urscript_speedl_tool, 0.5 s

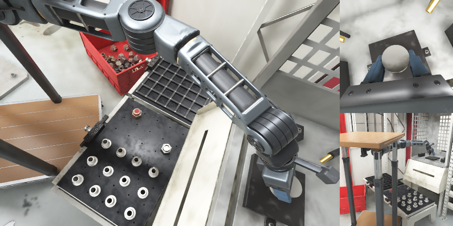R 353 465 62, 58 75 -34, -50 0 -87, 55. Camera 1342, 10 87 48, 99 -11 0

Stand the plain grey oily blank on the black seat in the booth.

speedl(in_tool([-0.017, 0.001, 0.037, 0.00, 0.00, 0.02]), a=5)
rq_move(132)
